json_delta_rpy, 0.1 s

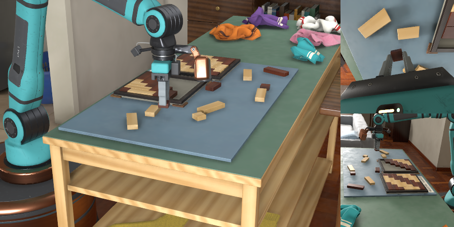R 662 -338 72, -1 0 -100, 1 100 0, 29. Camera 938 -1744 612, -17 91 -38, 98 18 -1

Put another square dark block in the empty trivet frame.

{"arm": {"position": {"x": 2.1, "y": 23.0, "z": -1.0}, "rotation": {"roll": 0.4, "pitch": 0.0, "yaw": -1.6}, "grip": 0.00}}
